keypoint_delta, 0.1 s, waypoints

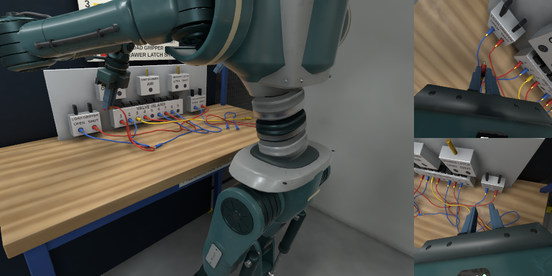R 52 110 1096, -52 83 21, 37 0 93, 26. L -322 198 756, -33 94 5, 23 3 97, 11. Base. Camera 345, 1 38 93, 100 -3 0

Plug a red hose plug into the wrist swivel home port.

R499501499500499502501499501 L530478529488491521483491545 B500500500
